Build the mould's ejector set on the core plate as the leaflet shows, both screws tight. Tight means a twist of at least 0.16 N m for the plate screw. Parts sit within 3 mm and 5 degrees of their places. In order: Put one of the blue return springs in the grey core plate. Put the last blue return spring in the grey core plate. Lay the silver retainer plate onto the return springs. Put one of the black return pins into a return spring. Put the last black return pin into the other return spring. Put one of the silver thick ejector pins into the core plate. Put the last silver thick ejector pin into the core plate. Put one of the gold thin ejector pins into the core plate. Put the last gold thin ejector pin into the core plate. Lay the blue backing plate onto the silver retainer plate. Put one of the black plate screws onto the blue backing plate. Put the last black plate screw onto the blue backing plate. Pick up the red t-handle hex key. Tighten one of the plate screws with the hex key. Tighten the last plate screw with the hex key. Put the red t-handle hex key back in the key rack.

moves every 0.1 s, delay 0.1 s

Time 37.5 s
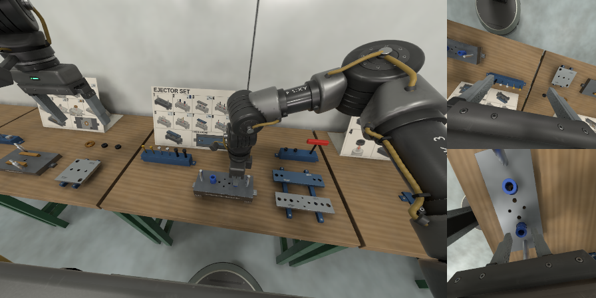C546 R511621328500600500514500599040e567527320 L409558330500600500400500509110e382481272

R518471494500500500508
R532478491
R543488489500500500504
R548497488
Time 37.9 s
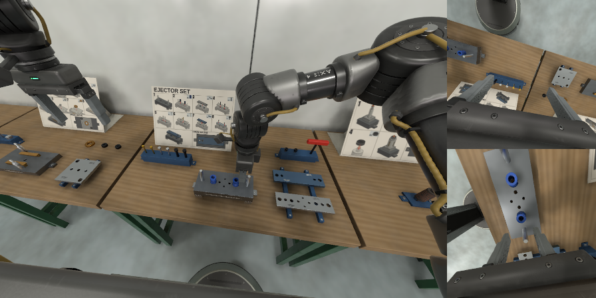C546 R516612326500600500514500599048e575520317 L409558330500600500400500509110e383481272

R549500488500500500505e547497488
R549502487
R548502486500500500505
R547503486
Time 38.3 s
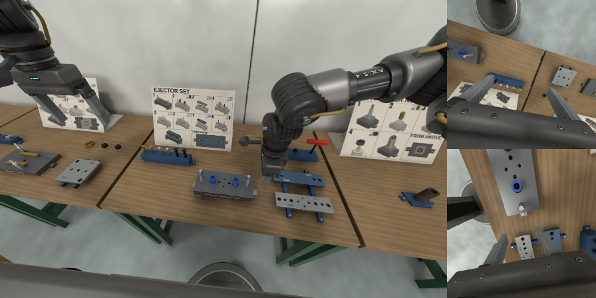C546 R534610322500600500514500599057e593519312 L409558330500600500400500509110e382481272

R548504488499500500505
R548509489e543507479
R548514491500500500505
R546518491
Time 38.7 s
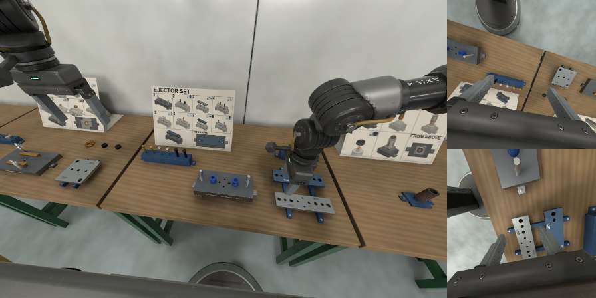C546 R555612316500600500514500599067e611521305 L409558330500600500400500509110e382481272

R544520492500500499503
R537524494
R528528496
R516530498
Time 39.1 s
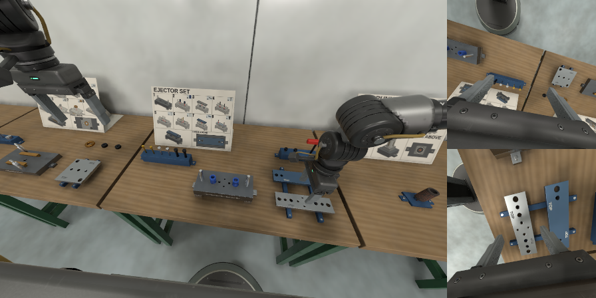C546 R571620313500600500514500599075e625528297 L409557330500600500400500509110e382481272

R507526499e504517501
R502519500
R500511500
R499505499
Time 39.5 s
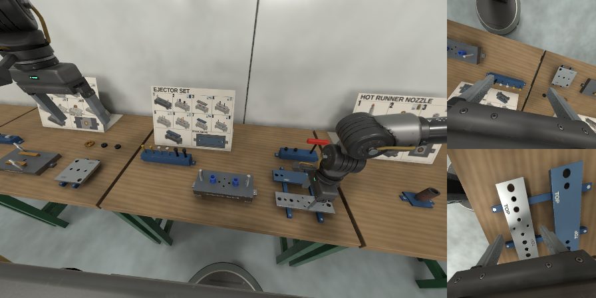C546 R576629313500600500514500599075e628535296 L409557330500600500400500509110e382480271

hold
hold
hold
R500502500500500500503
R500504500500500500497
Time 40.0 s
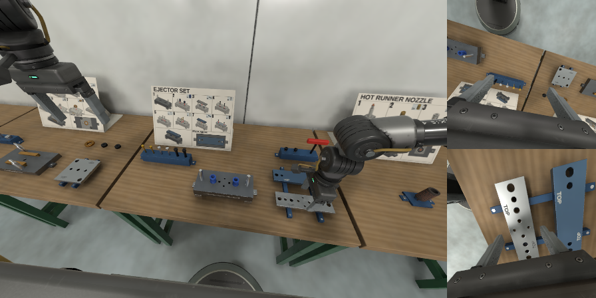C546 R576631313500600500514500599075e628536297 L409557330500600500400500509110e383480271

R500509500
R500513500
R500515499
R500515499500500500497
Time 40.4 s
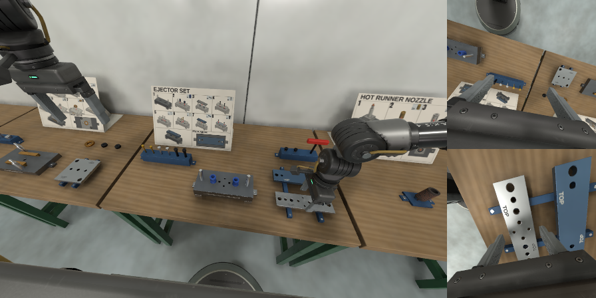C546 R576634313500600500514500599072e628538298 L409557330500600500400500509110e383480272

R500515500
R500515500
R500511500
R500508500
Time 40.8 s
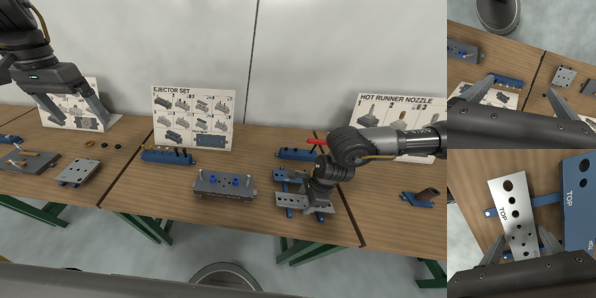C546 R576640313500600500514500599069e628543299 L409557330500600500400500509110e383480272

hold
R500502499500500500503
hold
R500500499500500500492
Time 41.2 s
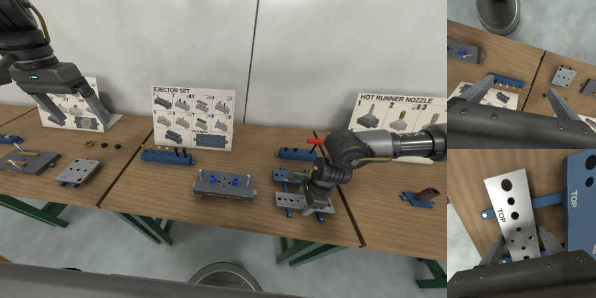C546 R576642313500600500514500599069e627545299 L409557330500600500400500509110e383480271

hold
hold
R500500500500500500492
hold
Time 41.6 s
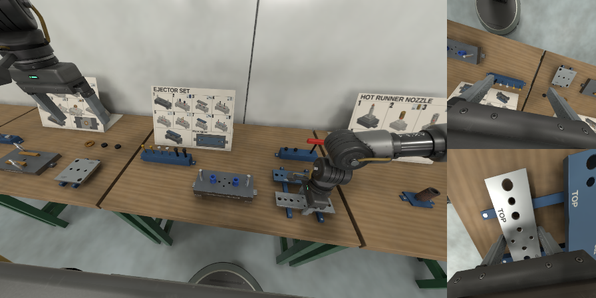C546 R576642312500600500514500599064e627545299 L409557330500600500400500509110e383480271

R500500500500500500492
hold
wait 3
R500498500
R500495500
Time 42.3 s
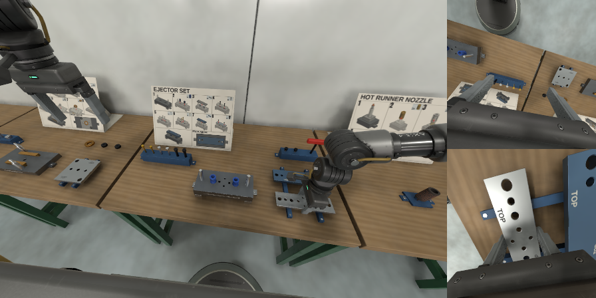C546 R576642312500600500514500599058e627545299 L409557330500600500400500509110e383480271

R500490500
R500483500e502485497
R500476500
R500468500
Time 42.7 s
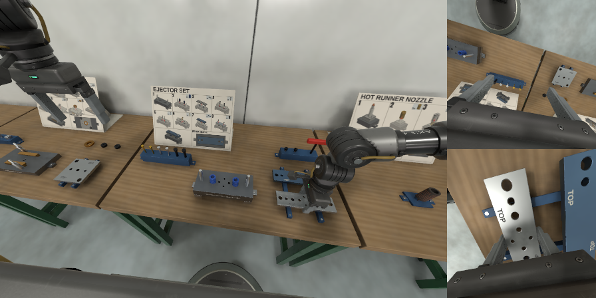C546 R576639312500600500514500599058e627543298 L409557330500600500400500509110e382480271

R499464499500500500500
R498460500
R496459500
R492457502e495469495
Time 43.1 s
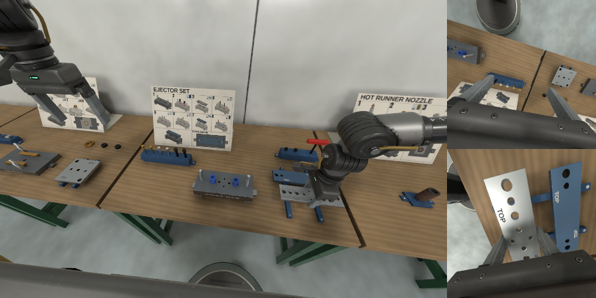C546 R576626312500600500514500599058e628534296 L409557330500600500400500509110e382480271

R485458504
R477462506e480465504
R469471507e470466510
R462479509e463472515
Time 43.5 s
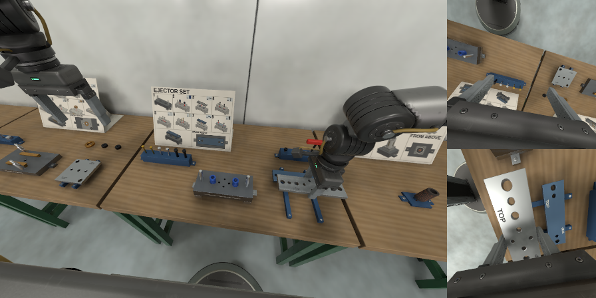C546 R569612314500600500514500599058e624523295 L409558330500600500400500509110e382481272

R458487509
R456493509e460491522
R456496508
R456497508
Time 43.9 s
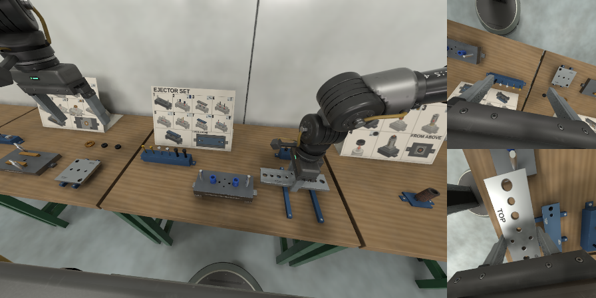C546 R554609318501600500514500599058e610516303 L409558330500600500400500509110e382481271

R457496508e460497517
R458496508
R457496508e459497512
R457496508
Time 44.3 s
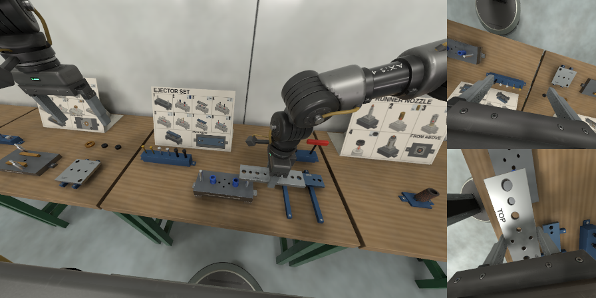C546 R539609321500600500514500599058e594515310 L409558330500600500400500509110e382481271

R458496509
R458496509
R459497508e460500506
R458497508
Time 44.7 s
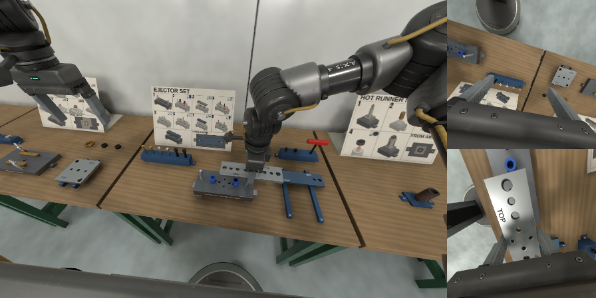C546 R520608325500600500514500599058e578515314 L409558330500600500400500509110e382480271

R460497508
R463498508
R470500506
R477504505
